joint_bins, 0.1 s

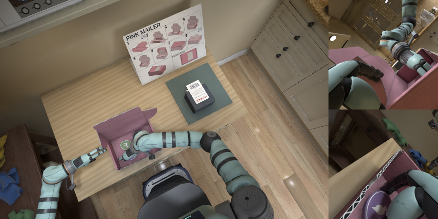R joints 47 18 -61 85 84 -66 -12, 380 80 885, 0 2 -100, -2 100 2, 66, tips 13 0 105, 18 75 107, 3 83 105. L joints 29 56 -39 84 -57 67 68, 443 201 978, 9 -61 -79, -11 78 -62, 81, tips 12 10 103, 18 -89 104, 4 -89 105. Torso joints 352. Base. Camera 262 -54 1940, 24 -12 -96, -45 -89 0

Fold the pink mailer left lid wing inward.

128 128 128 128 128 128 128 163 128 128 128 128 128 128 128 128 128 128 128 128 129 128 127 129 254 128 128 128 128 128 128 128 128 128 128 128 128 128
